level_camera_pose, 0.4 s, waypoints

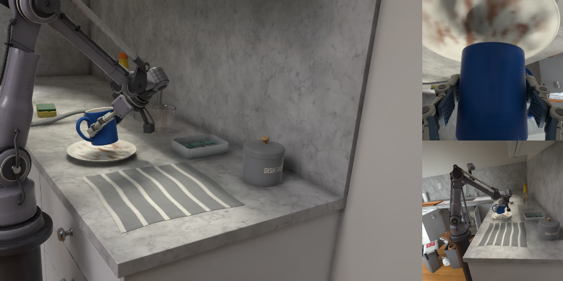R -286 362 1191, -68 68 29, -40 0 -92, 77. Camera 452, 2 30 95, 100 -6 0
R428590548432568529460500408077

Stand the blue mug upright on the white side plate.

R429594552422553534460500408063
